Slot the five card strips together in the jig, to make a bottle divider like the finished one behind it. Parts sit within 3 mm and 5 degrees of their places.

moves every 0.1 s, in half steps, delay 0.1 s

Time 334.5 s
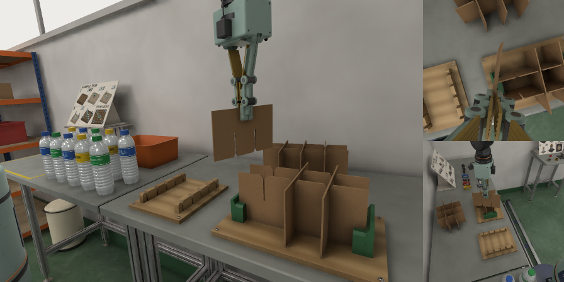C512 R518512398500600500559500419002e425359393

R527502461498464500500
R529500463498464500500
R529500461498466498500
R527500461500468498500
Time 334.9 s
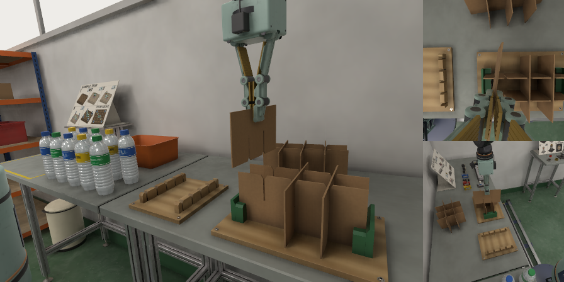C512 R526512388499600500580501439002e430362388

R523508467500480498500
R521516474
R512520486
R504518496
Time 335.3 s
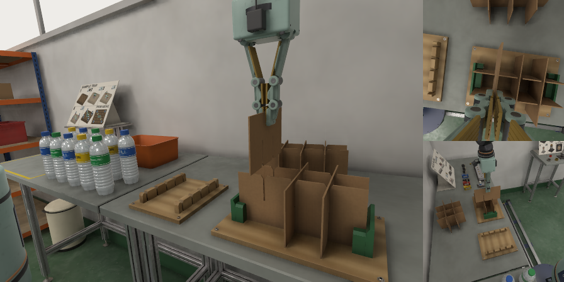C512 R530515383499600501585501447002e433364385

R500512500
hold
hold
hold
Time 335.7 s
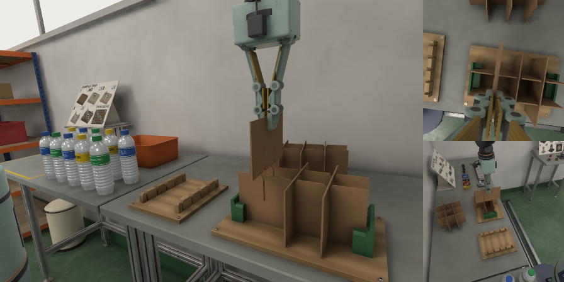C512 R530517383500600500585500447002e435365385

R502506500
R500512500
R500516500
R498514500
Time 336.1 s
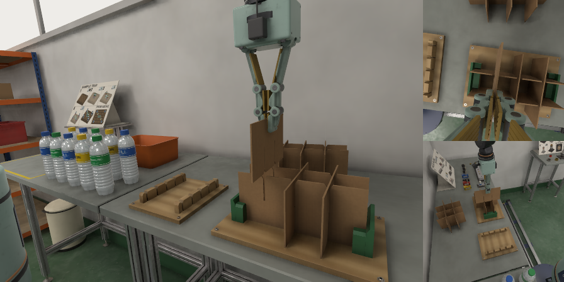C512 R530518383500600500585500447002e435366385

R500512500
R500514500
R500514500
R500514500
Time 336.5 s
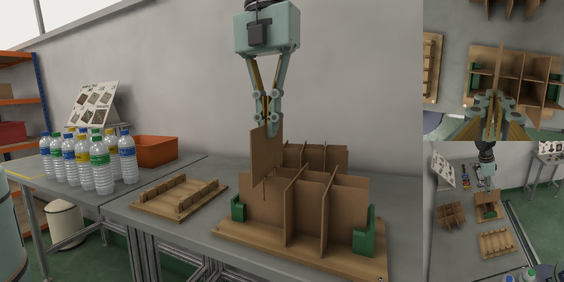C512 R530521383500600500585500447002e437367385

R500512500
R500514500
R500518500
R498524500
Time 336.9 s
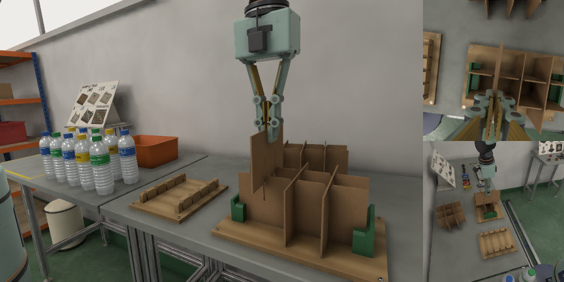C512 R530525383500600500585500447002e439368386

R498526500
R498524500
R500522500
R500524500
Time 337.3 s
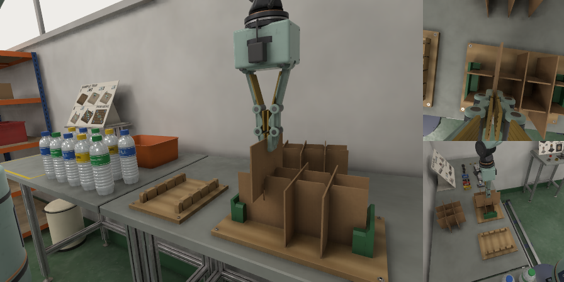C512 R530529383500600500585500447002e440370385

R500524500
R500524500
R500524500
R500526500
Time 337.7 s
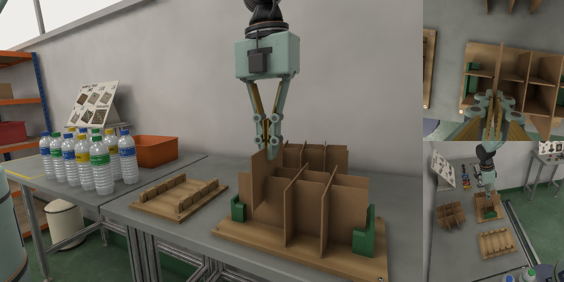C512 R530534383500600500585500447002e443372385

R502528500
R502528500
R500530500
R500530500
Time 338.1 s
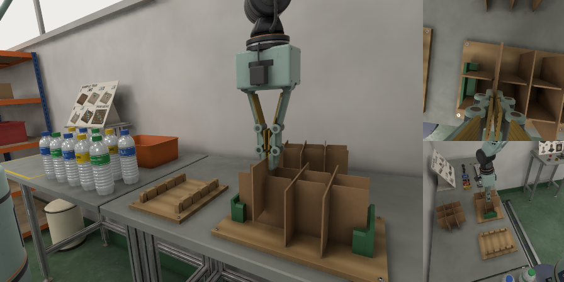C512 R530541383500600500585500447002e447375385

R500532500
R500530500
R500522500
R500514500
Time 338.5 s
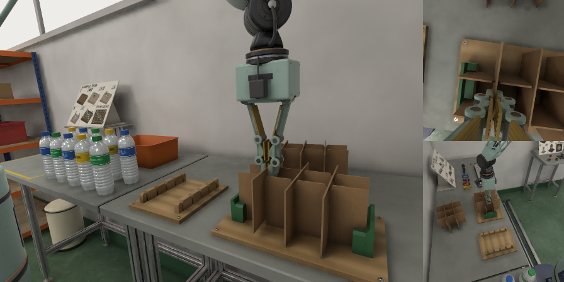C512 R530547383500600500585500447002e449378386

R500510500
R500510500
R500510500
R500510500
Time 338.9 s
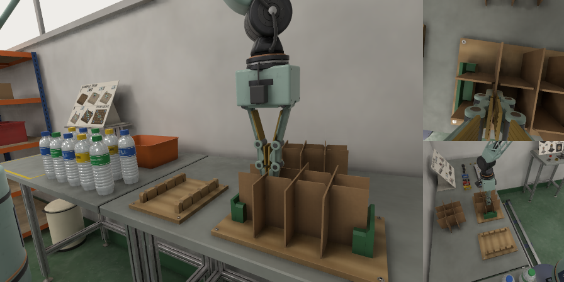C512 R530549383500600500585500447002e451379386

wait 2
R500504500
R500502500500500500514
hold
R500500502
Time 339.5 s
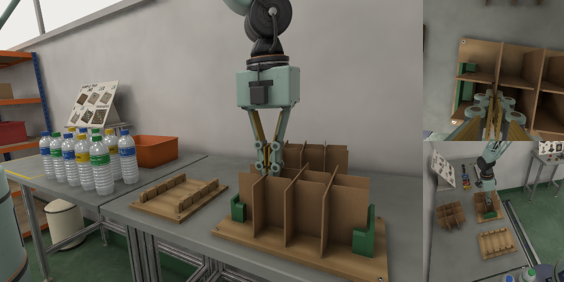C512 R530549383500600500585500447013e451379386

hold
R500494500
R500478498
R498458498
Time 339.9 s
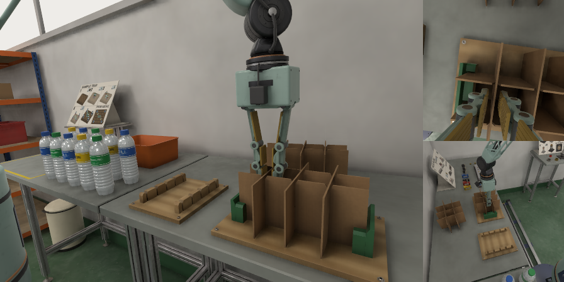C512 R530549383500600500585500447020e451379386

R498444500
R500444500
R500446502
R502448502500500502526
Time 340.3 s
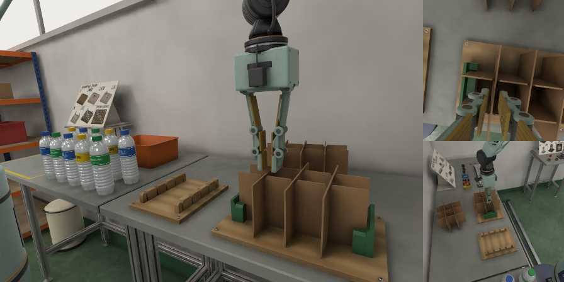C512 R530538383501600500585500447020e444373386

R504450500
R506454496500500502540
R506454496500500500540
R504454496500500500540
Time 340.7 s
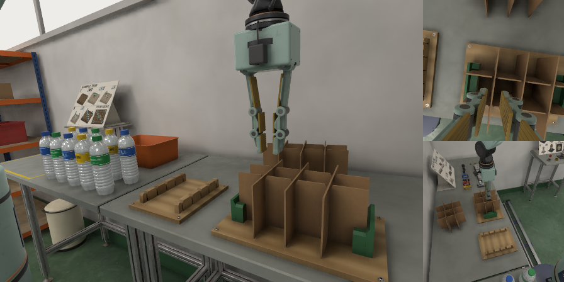C512 R531527382500600500585500447039e439369385

R504456496500500500540
R506456496500500502540
R506454496500500502540
R504454496500500500540
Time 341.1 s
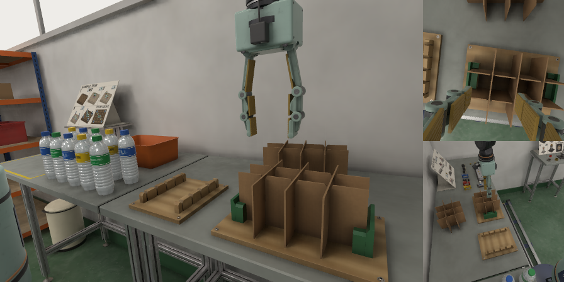C512 R532519382501600500585500447089e436366385

R504454496500500500540
R504454496500500500540
R506454496500500502540
R504458496500500502530
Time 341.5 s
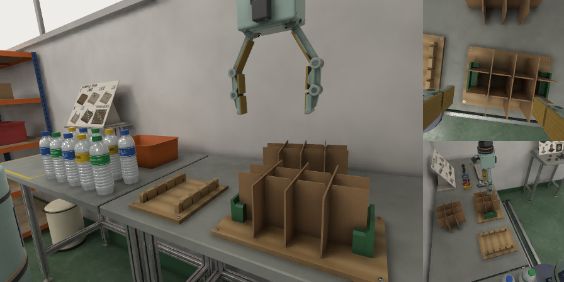C512 R533509381501600500585500447146e432364385

R504474498
hold
hold
hold
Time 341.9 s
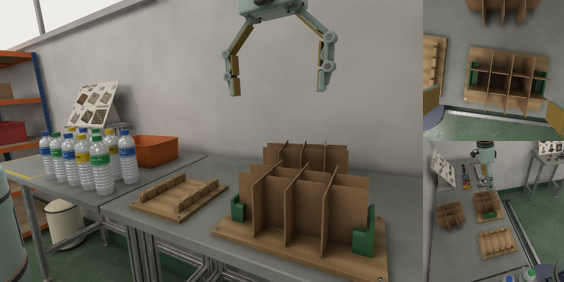C512 R533503381500600500585500447176e431362384

hold
hold
hold
hold
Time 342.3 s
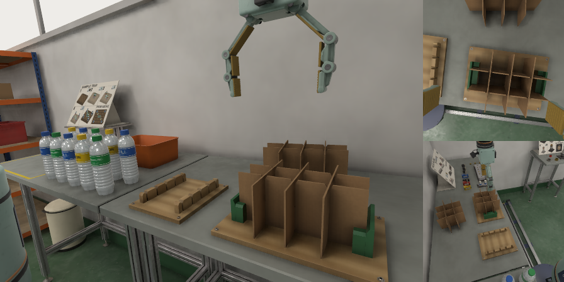C512 R533503381500600500585500447176e431363385

hold
hold
hold
hold
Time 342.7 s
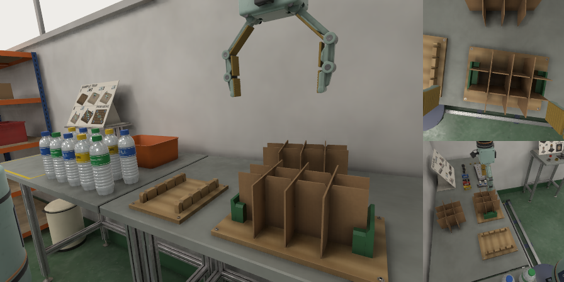C512 R533503381500600500585500447176e431363384

done
